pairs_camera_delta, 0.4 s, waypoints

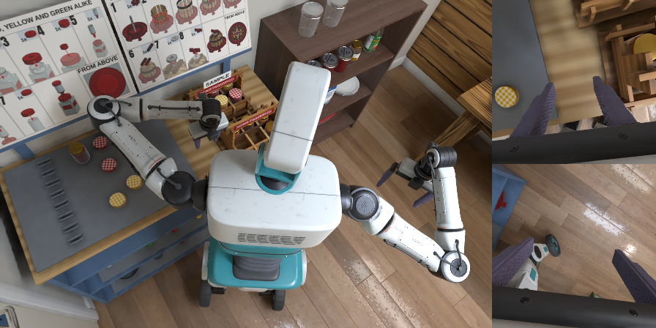R 538 103 1186, -8 47 88, 84 51 -20, 128. L -151 -84 1269, -17 31 94, 88 -38 28, 61. Base. Camera 2054, 8 -48 -88

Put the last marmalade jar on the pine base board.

R: position x=+0 y=+0 z=+0 rotation rx=+0.0 ry=+0.1 rz=+0.0 | L: position x=-137 y=-39 z=+14 rotation rx=+9.2 ry=-6.3 rz=-0.2 grip=+3
